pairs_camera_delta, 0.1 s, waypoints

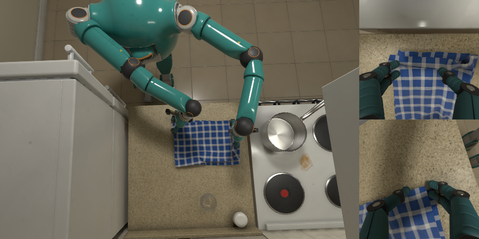R -29 26 1143, -35 30 89, 20 -90 39, 36, tips 0 -27 145, 12 26 147, -12 27 146. L 263 72 1107, 7 19 98, -2 98 -19, 79, tips 0 48 146, 12 -47 147, -12 -47 147. Camera 1152, -1 -19 -98

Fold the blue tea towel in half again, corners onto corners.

R: position x=+1 y=-1 z=+3 rotation rx=-0.1 ry=+0.7 rz=-0.1 grip=+1 thumb thumb_x=+0 thumb_y=+0 thumb_z=+0 index index_x=+0 index_y=+1 index_z=+0 middle middle_x=+0 middle_y=+3 middle_z=+1 | L: position x=-40 y=+3 z=+15 rotation rx=-0.1 ry=-9.7 rz=-6.6 grip=+1 thumb thumb_x=+0 thumb_y=+0 thumb_z=+0 index index_x=+0 index_y=+0 index_z=+0 middle middle_x=+0 middle_y=-1 middle_z=+0
